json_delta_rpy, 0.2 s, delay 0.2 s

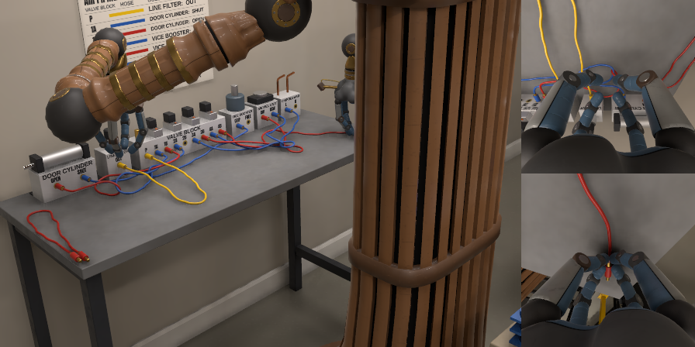R 507 -479 18, 1 1 -100, -29 -96 -1, 12, tips 0 -10 179, 14 3 179, 1 22 178, -19 -1 177. L 649 306 148, 5 0 -100, -71 70 -3, 33, tips 0 26 179, 26 0 179, 0 -27 179, -27 0 179. Base. Camera -835 1109 766, 69 -60 -40, -67 -74 -4

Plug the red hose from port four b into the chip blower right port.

{"right": {"position": {"x": 0.0, "y": -1.0, "z": 16.9}, "grip": 0.00, "thumb": {"thumb_x": 0.0, "thumb_y": -0.6, "thumb_z": 1.0}, "index": {"index_x": 0.5, "index_y": 0.4, "index_z": 0.9}, "middle": {"middle_x": -0.3, "middle_y": 1.0, "middle_z": 1.9}, "ring": {"ring_x": -1.5, "ring_y": 0.4, "ring_z": 1.9}}, "left": {"position": {"x": 0.0, "y": -0.3, "z": 0.1}}}
